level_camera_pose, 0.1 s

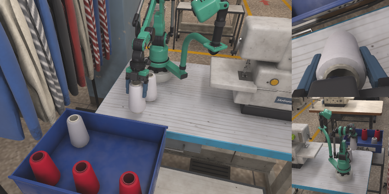R -40 480 638, -8 98 -19, -92 0 39, 56. Camera 610, -1 62 79, 100 1 0
R490620410492598481408500539056

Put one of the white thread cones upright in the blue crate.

R490619410492598481408500539047
